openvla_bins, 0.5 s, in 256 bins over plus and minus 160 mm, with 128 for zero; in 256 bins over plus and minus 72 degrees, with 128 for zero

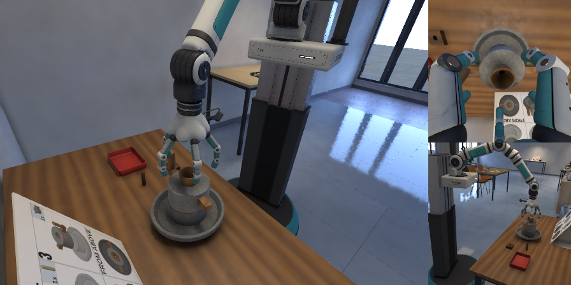R -71 55 600, -8 87 49, -25 45 -86, 124, tips 0 -69 146, 68 -22 147, 42 57 146, -41 57 146, -68 -22 147. Base. Camera 1297, 7 -86 -50

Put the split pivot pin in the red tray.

65 79 160 109 120 144 145 128 134 128 115 133 129 120 116 128 136 116 128 141 133 129 128 128 128
